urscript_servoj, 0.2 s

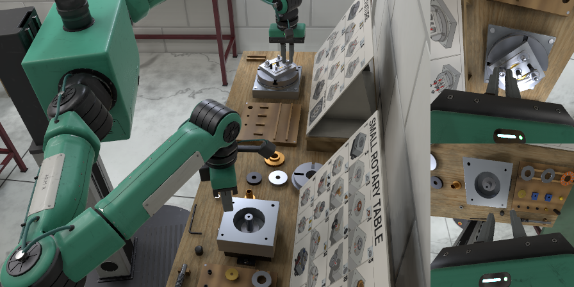R joints 108 90 -94 131 -81 101 -139, 377 -421 203, 0 0 -100, 3 -100 0, 30. L joints 96 45 -101 98 -87 82 -53, 611 237 109, 0 -1 -100, -96 27 0, 12. Torso joints 637. Base. Camera 410 -1024 906, -5 74 -67, 99 -4 -12
servoj([1.8836, 1.5652, -1.6370, 2.2880, -1.4072, 1.7544, -2.4332]) # right
rq_move(186) # right
servoj([1.6716, 0.7809, -1.7574, 1.7031, -1.5144, 1.4370, -0.9328]) # left
rq_move(227) # left
set_torso([0.637])
set_base([0.000, 0.000, 0.0000])

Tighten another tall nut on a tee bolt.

servoj([1.8846, 1.5633, -1.6361, 2.2871, -1.4057, 1.7558, -2.4321]) # right
rq_move(185) # right
servoj([1.6734, 0.7796, -1.7605, 1.7003, -1.5144, 1.4399, -1.4502]) # left
rq_move(255) # left
set_base([0.000, 0.000, -0.0003])
